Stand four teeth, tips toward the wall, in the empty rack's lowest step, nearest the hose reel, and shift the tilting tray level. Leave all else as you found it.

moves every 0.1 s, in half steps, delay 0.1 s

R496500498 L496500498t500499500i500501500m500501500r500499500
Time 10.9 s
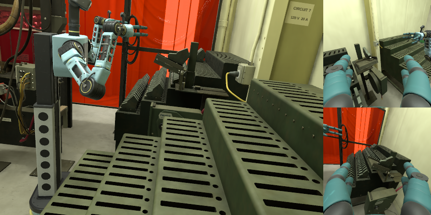C518 R464514607542507591589476461112t519434631i519566631m481566631r481434631e426579528 L423508728581507441441510420111t519566631i519434631m481434631r481566631e368578749

L506512501501498503500t500497501i500504502m500504502r500496502
L519530502503494508500t500492503i500513504m500513504r500487504
L537554507504490515500t500495500i500504500m500504500r500496500
R499498497 L548572510504486520500
L558588513506482525500i500498497m500498497r500502497
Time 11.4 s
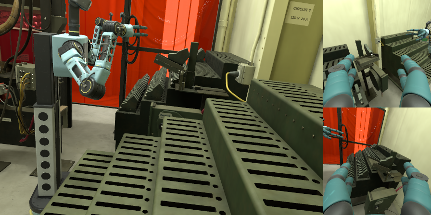C518 R464514607542507591589476461112t519434631i519566631m481566631r481434631e426579528 L428515729583514445444507417102t519560632i519441633m481441633r481559633e367582747

L567600513507480528500t500497499i500502499m500502499r500498499
L571606514508478529500i500508499m500508499r500492499
L573610515508478530500t500495500i500505500m500505500r500495500
L574612516509478531500t500495501i500503501m500503501r500497501
L574612516509478531500t500487501i500516502m500516502r500484502
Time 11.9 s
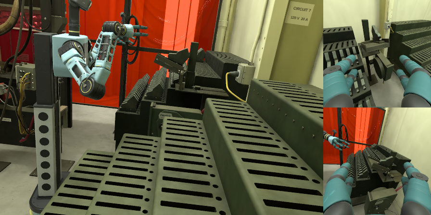C518 R464514607542507590589476461112t519434631i519566631m481566631r481434631e426579527 L444539733585534459456500410092t519555631i519446631m481446631r481554631e363587743

L576612517509478531500t500495500i500505500m500505500r500495500
L574612516508478530500t500491499i500508499m500508499r500492499
L574612516508478530500t500492499i500506498m500506498r500494498
L574612516508476529500t500498500i500502500m500502500r500498500
L572606517508478529500t500488499i500518498m500518498r500482498e503462526
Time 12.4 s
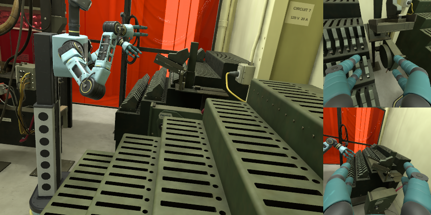C518 R464514607542507590589476461112t519434631i519566631m481566631r481434631e426579527 L461564737580554474471497404068t519542631i519457631m481457631r481543631e360585745

L568602515509478527500t500495500i500505500m500505500r500495500
L562592514507480526500t500495499i500507499m500507499r500493499
L556582512507482523500t500486498i500520496m500520496r500480496
L550574511506484521500t500495500i500505500m500505500r500495500
L548568512505486518500t500499500
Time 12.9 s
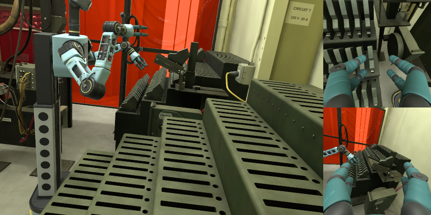C518 R464514607542507590589476461112t519434631i519566631m481566631r481434631e426579527 L474584740570570487484498401036t519528630i519475630m481475630r481525630e365576750

L546568511506486516500t500493499i500510498m500510498r500490498
L548570512506486516500t500499500i500500501m500500501r500500501
L547572509505488513500t500492499i500513497m500513497r500488497
L544570506504492511500t500501501i500496501m500496501r500504501
L535560501504494506500
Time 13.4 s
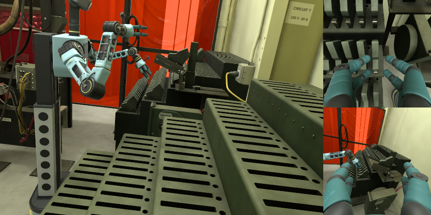C518 R464514607542507590589476461112t519434631i519566631m481566631r481434631e426579527 L485601743562578495493499400029t519525630i519479630m481479630r481521630e376577749

L525544499
L514526498
L504512500
hold
hold
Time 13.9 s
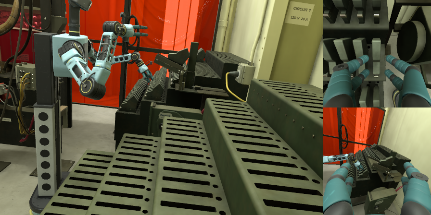C518 R464514606542507591589476461112t519434631i519566631m481566631r481434631e426579527 L488606743562579497495500400035t519526631i519474631m481474631r481526631e380580747

L498498499
hold
hold
L496496498
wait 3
L509512500
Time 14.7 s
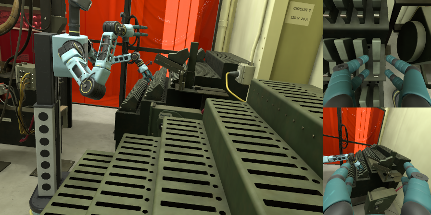C518 R464514606542507591589476461112t519434631i519566631m481566631r481434631e426579527 L488606743562579497495500400035t519526631i519474631m481474631r481526631e379580747

L521528502
L535546501
L542554500500502500500
L543556499
L539552497
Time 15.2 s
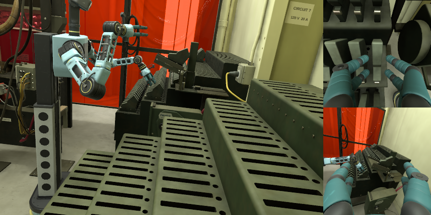C518 R464514607542507590589476461112t519434631i519566631m481566631r481434631e426579527 L495615743561579496494500400035t519526631i519474631m481474631r481526631e386584743

L530542497
L521530497t500495500i500504500m500504500r500496500
L512518499
L504508500t500495500i500504500m500504500r500496500
Lt500495500i500504500m500504500r500496500
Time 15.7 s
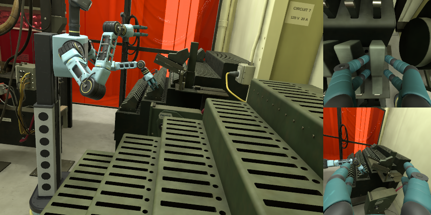C518 R464514606542507590589476461112t519434631i519566631m481566631r481434631e426579527 L500622743561579496494500400028t519522631i519478631m481478631r481522631e390586739

Lt500501500i500504500m500504500r500496500
Lt500501500i500504500m500504500r500501500
Lt500494498i500508498m500508498r500492498
Lt500481493i500525489m500525489r500474489
L498498499t500471486i500538477m500538477r500460477
L498488499t500470484i500541472m500541472r500458472
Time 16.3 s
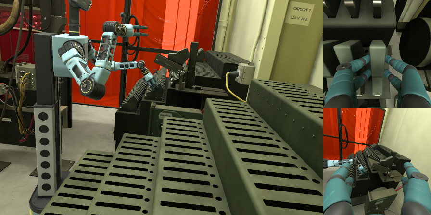C518 R464514606542507591589476461112t519434631i519566631m481566631r481434631e426579527 L500622743561579496494500400021t519519630i519481630m481482630r481519630e390586739

L498478499r500459473
L498472499
L498464499
L496448498i500541473m500540473
L495430496
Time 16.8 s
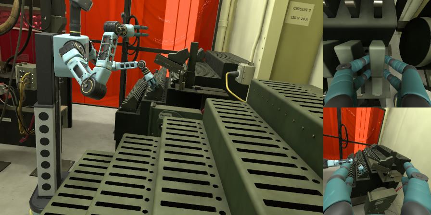C518 R465514608542508590589476461112t519434631i519566631m481566631r481434631e426579527 L501621744560580496494500400021t518519630i519481630m481482630r481519630e391586740

R489498490 L492412494
L487408496
L468390498
L451396501
L424414501
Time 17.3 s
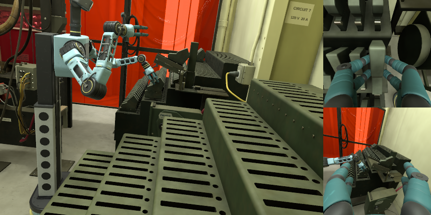C518 R465514607542507591589476461112t519434631i519566631m481566631r481434631e426579527 L497604744561579496494500400021t518519630i519481630m481482630r481519630e389581743

L403442502e426474538
L394456502e413470538
L396464503e410464534
L407468499500500500500e418462527
L421474497e430466520
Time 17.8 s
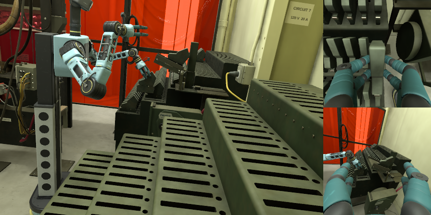C518 R464514608542507591589476461112t519434631i519566631m481566631r481434631e426579527 L479599745561579496494500400021t518519630i519481630m481482630r481519630e370576750

L437474496e447474512
L453476497e463484507
L470476497e480490504
Le495492502
L490478497
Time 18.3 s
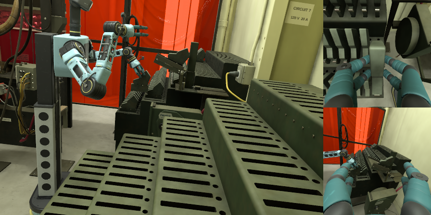C518 R464514607542507591589476461112t519434631i519566631m481566631r481434631e426579527 L471599745561579496494500400021t518519630i519481630m481482630r481519630e362573752

hold
hold
B499499500
B494494501
B485484503
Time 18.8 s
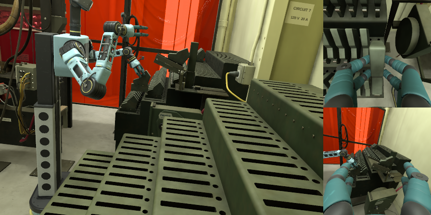C518 R464514607542508590589476461112t519434631i519566631m481566631r481434631e425579527 L470599745561579496494499400021t518519630i519481630m481482630r481519630e361573751

B474472505
B466462507
B461457508
B460456508
B462460507
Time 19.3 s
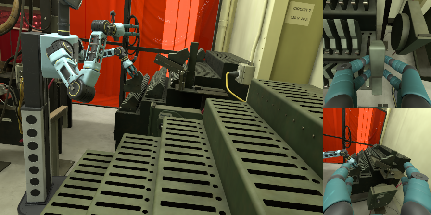C518 R450514587540507592590476463112t519434631i519566631m481566631r481434631e414580507 L453598725561579498496500400021t518518630i519481630m481482630r481519630e345573730

B469467506
B479477504
B491489502
L497486501 B498495500
B499493500
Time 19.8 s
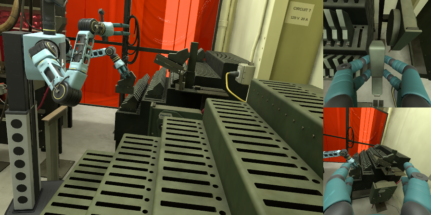C518 R443514577539507592590476464112t519434631i519566631m481566631r481434631e408579496 L445598715561579498498500400021t518519630i519481630m481482630r481519630e336573718

B497487500
L486474487 B495480499
B494473499
B492467499
B491462499
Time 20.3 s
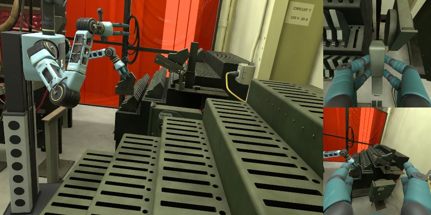C518 R443514563539507592590476464112t519434631i519566631m481566631r481434631e407580485 L444598701561579498497500400021t518519630i519481630m481481630r481519630e336573706

B490456498
B490451498
B489447498
B487443498
B486438498
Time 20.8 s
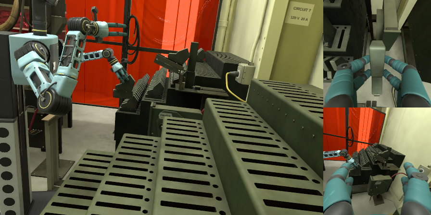C518 R443514540539508592590476463112t519434631i519566631m481566631r481434631e406579458 L445599677561579498497500400021t518519630i519481630m481481630r481519630e336573680

B485434498
B485432498
B484429498
B484427497
B483426497
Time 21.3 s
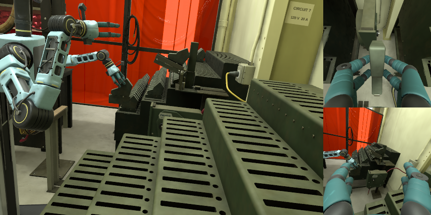C518 R441514502540508591590476463112t519434631i519566631m481566631r481434631e404579421 L444599640561579497496500400021t518519630i519481630m481481630r481519630e335573644

B483425497
B483424498
B483424498
B483425498
B483427497
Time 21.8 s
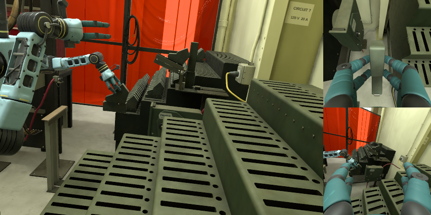C518 R439514461541507591589476462112t519434631i519566631m481566631r481434631e401579381 L443599599561579497495500400021t518519630i519481630m481481630r481519630e335573604

B484428497
B484430497
B485433498
B486437498
B487440498
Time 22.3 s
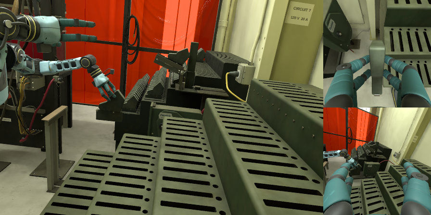C518 R436514424542507591589476461112t519434631i519566631m481566631r481434631e398579344 L442598562561579496494500400021t518519630i519481630m481481630r481519630e334573568

B487444498
B488449499
B490454499
B491459499
B492464498
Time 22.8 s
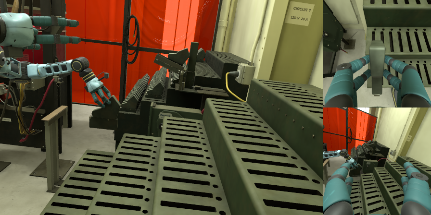C518 R435514397542507590589476461112t519434631i519566631m481566631r481434631e396579318 L441598535561579496494500400021t518518630i519481630m481481630r481519630e333573542

B493470499
B495476499
B496482500
B498489500
B499495500
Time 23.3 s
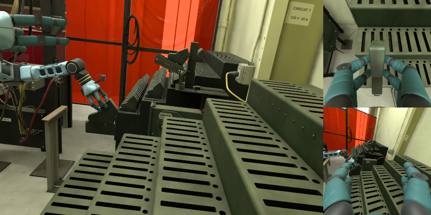C518 R434514385542507590589476460112t519434631i519566631m481566631r481434631e395579306 L441598523561579496493500400021t518518630i519481630m481481630r481519630e332573530

hold
hold
hold
hold
hold
